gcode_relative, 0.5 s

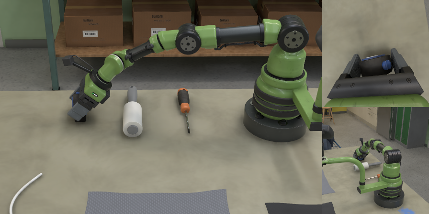R 558 -50 35, 65 2 -76, 3 -100 0, 73. Camera 403 1077 756, -6 -84 -54, -100 6 2

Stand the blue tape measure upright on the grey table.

G91 G1 X0.3 Y-0.3 Z1.6 A0.0 B0.0 C0.0 S94.0
